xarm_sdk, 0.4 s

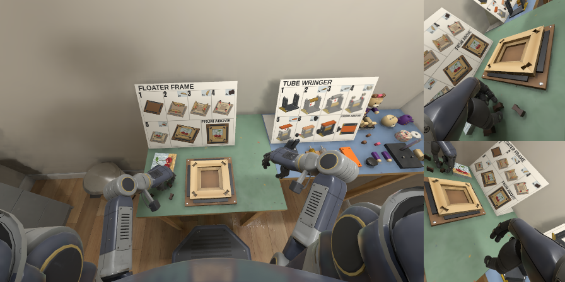R 345 -245 117, 0 0 -100, 82 58 0, 38, tips 15 20 124, 24 73 125, 7 73 125, -10 40 66, -21 39 59. L 343 166 21, 1 -1 -100, -75 66 -2, 12, tips 15 -28 125, 15 -65 125, 6 -44 74, -10 -40 66, -22 -39 60. Base. Camera 102 -3 710, 55 -3 -84, -5 -100 0
right.set_servo_cartesian([344.9, -245.1, 117.2, -179.7, -0.1, 125.2])
right.set_gripper_position(337)
right.move_thumb(15.0, 20.2, 124.4)
right.move_index(23.9, 73.2, 125.4)
right.move_middle(6.5, 73.4, 125.3)
right.move_ring(-9.6, 40.1, 65.9)
right.move_little(-21.2, 38.8, 59.4)
left.set_servo_cartesian([343.4, 166.3, 20.8, -179.0, 0.1, -131.4])
left.set_gripper_position(103)
left.move_thumb(14.6, -27.7, 124.6)
left.move_index(15.4, -65.0, 125.1)
left.move_middle(6.4, -43.7, 74.0)
left.move_ring(-9.7, -40.2, 65.8)
left.move_little(-21.6, -39.0, 59.7)
base.move(0.0, 0.0, 0.0)

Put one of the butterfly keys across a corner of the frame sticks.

right.set_servo_cartesian([344.9, -245.3, 117.1, -179.7, -0.1, 125.2])
right.move_thumb(14.9, 20.3, 124.4)
right.move_index(23.9, 73.4, 125.4)
right.move_middle(6.5, 74.2, 125.3)
right.move_ring(-9.7, 40.1, 65.9)
right.move_little(-21.1, 38.8, 59.5)
left.set_servo_cartesian([344.0, 166.0, 19.7, -178.9, 0.1, -131.4])
left.set_gripper_position(39)
left.move_thumb(14.6, -33.7, 124.6)
left.move_index(15.4, -61.0, 125.1)
left.move_middle(6.3, -43.7, 73.9)
left.move_ring(-9.8, -39.5, 65.8)
left.move_little(-21.1, -39.0, 60.4)
base.move(-0.2, 0.2, 0.0)
